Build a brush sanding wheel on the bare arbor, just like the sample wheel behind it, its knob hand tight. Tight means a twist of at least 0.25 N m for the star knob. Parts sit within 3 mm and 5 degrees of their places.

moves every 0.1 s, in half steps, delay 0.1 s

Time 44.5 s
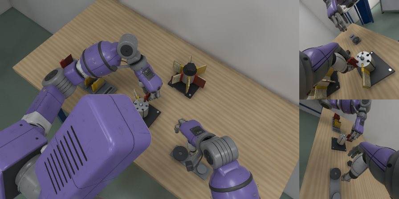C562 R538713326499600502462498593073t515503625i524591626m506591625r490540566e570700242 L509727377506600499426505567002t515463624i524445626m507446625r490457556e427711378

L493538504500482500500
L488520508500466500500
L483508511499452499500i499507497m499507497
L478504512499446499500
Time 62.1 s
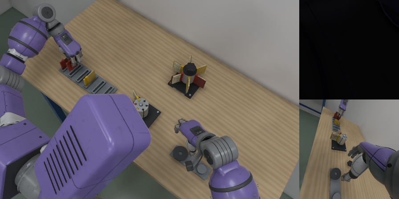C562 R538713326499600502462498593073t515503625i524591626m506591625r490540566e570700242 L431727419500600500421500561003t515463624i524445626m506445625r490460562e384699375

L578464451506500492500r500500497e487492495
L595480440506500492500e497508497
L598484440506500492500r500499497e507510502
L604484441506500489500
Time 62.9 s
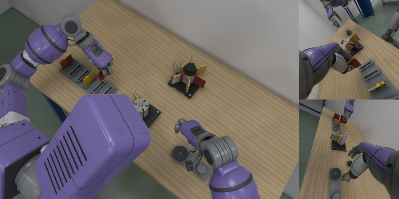C562 R538713326499600502462498593073t515503625i524591626m506591625r490540566e570700242 L470718396511599510421502562002t515463624i523445626m506446625r490458556e391702377

L601480441506500489500r500499499
L601482441507500490500
L601484443507500490500
L598484443506500492500
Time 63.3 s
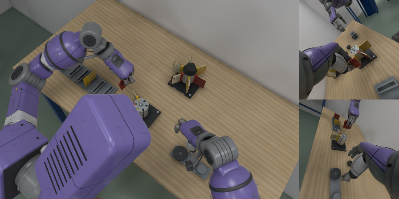C562 R538713326499600502462498593073t515503625i524591626m506591625r490540566e570700242 L491714384517598514422504562002t515463624i523445626m506446625r490457555e405704380

L592484446506502492500
L569494459504500493500
L545506474503500494500
L519508488
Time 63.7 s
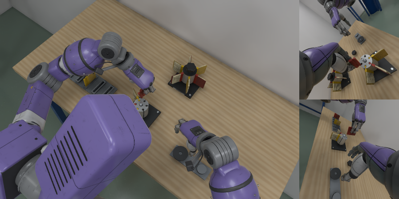C562 R538713326499600502462498593073t515503625i524591626m506591625r490540566e570700242 L506712376521596518422506562002t515463624i523445626m506446625r490457555e417705381

hold
hold
L500500500
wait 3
L501500501
hold
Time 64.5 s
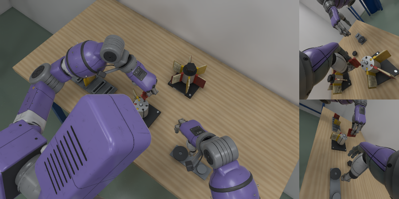C562 R538713326499600502462498593073t515503625i524591626m506591625r490540566e570700242 L507713375522596518422506562002t515463624i523445626m506446625r490457555e417705381

hold
hold
L501508499507500499500
L501516499513500499500
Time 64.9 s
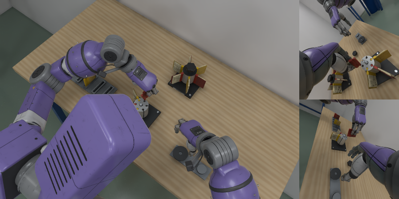C562 R538713326499600502462498593073t515503625i524591626m506591625r490540566e570700242 L507713375522596519422505562002t515463624i523445626m506446625r490457555e417705381

L501518499
L500514500
L500510500
L499506499
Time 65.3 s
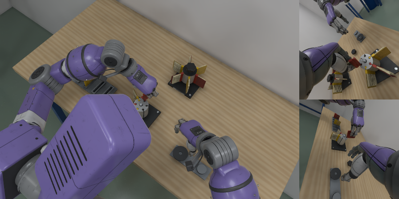C562 R538713326499600502462498593073t515503625i524591626m506591625r490540566e570700242 L507717375522595523422503563002t515463624i523445626m506446625r490457555e416707380

L499506499
L500506500
L500506500
hold
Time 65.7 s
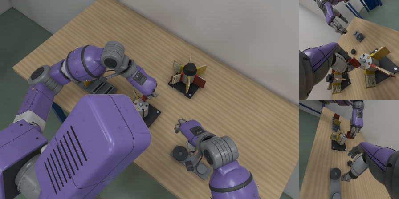C562 R538713326499600502462498593073t515503625i524591626m506591625r490540566e570700242 L507718375522595523422503563002t515463624i523445626m506446625r490457555e416707380

hold
L504504504491500508500
L507508507484500515500
L510512510480500516500
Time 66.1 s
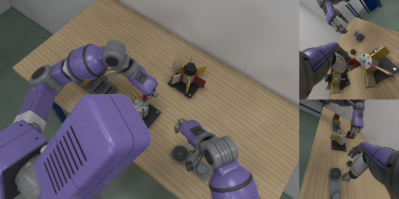C562 R538713326499600502462498593073t515503625i524591626m506591625r490540566e570700242 L508718376517597518422502562002t515463624i523445626m506446625r490457555e419707380

L510514510478498518500
L507518510478498518500
L507522507481500515500
L505532506487500510500
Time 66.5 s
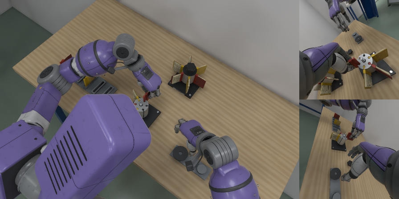C562 R538713326499600502462498593073t515503625i524591626m506591625r490540566e570700242 L509722377505600503421502562002t515463624i523445626m506446625r490457555e425706380

L504540504493500507500
L500546503497498503500
L497544503500494500500
L491532505501480499500
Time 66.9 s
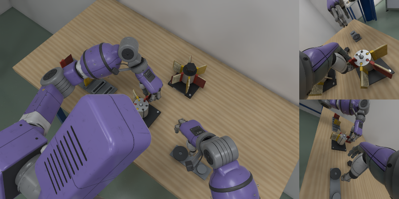C562 R538713326499600502462498593073t515503625i524591626m506591625r490540566e570700242 L509731377502600499420502560000t515462624i523447625m506446625r490457555e425710379

L487516510500464500500
L483504511500452500500e449502501
L480502511500446500500t501491497m499505498
L477502508500444500500
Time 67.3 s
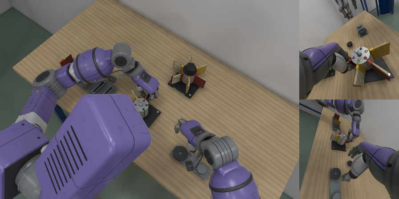C562 R538713326499600502462498593073t515503625i524591626m506591625r490540566e570700242 L506733380502600500406502533000t516459623i523448625m506447625r490457555e415711379

L476502506500446500500
L474502502500444500500
L476502501500444500500
L476500498500444500500
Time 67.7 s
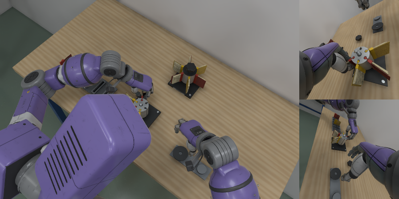C562 R538713326499600502462498593073t515503625i524591626m506591625r490540566e570700242 L501733381502600501400502494000t516459623i523447625m505447625r490457555e406712378

L476500495500444500500
L478502494500446500500
L480502494500452500500t500494498i500502499m500503498r500500501
L487500495499470501500t500499500i500499500m500500499r500501502
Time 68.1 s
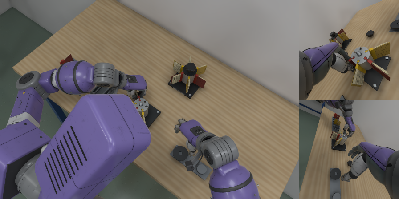C562 R538713326499600502462498593073t515503625i524591626m506591625r490540566e570700242 L496733380502600502410503457000t516459623i523447625m506447625r490457555e403713377

L494498497499488501500t500502500i500497500m500497500r500501502
Lt500504500i500496500m500496500r500501502
Lt500504500i500496500m500496500
L500500500t500504500i500496500m500496500
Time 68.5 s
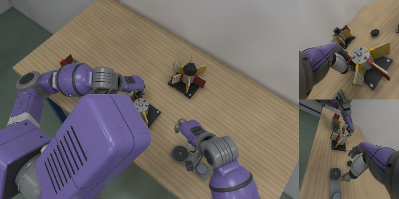C562 R538713326499600502462498593073t515503625i524591626m506591625r490540566e570700242 L495733380501600502412502452004t515463623i523443625m506443625r490458558e404713377

Lt500507501i500494501m500494501r500500502
Lt500507501i500493501m500493501r500501505
Li501495500r500501505
Lm501497500r500501505
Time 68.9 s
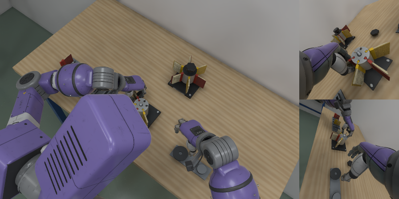C562 R538713326499600502462498593073t515503625i524591626m506591625r490540566e570700242 L495733380501600502412502453019t515470624i523436626m506436626r490459562e404713377

L500496500t500502501
L501470501t500501500i500499500r500500502
L500440503t500501500
L488420508
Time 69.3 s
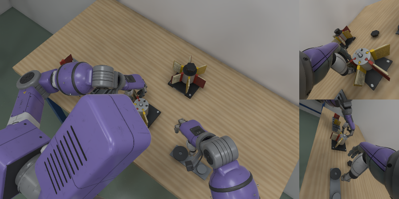C562 R538713326499600502462498593073t515503625i524591626m506591625r490540566e570700242 L495727380501600502412502452022t515471624i524435625m507434625r490460565e405710378

L474422513500504500500e487454512
L463446522500520500500e462464503
L453480526499540501500
L438506534499554501500
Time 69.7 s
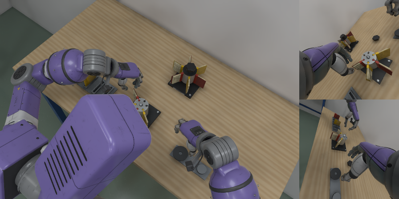C562 R538713326499600502462498593073t515503625i524591626m506591625r490540566e570700242 L488716384501600502406502465022t515472624i524435625m507434625r490460566e399704379

L424518542499558501500
L415524547500558500500
L412526550500560500500
L411526548500560503500
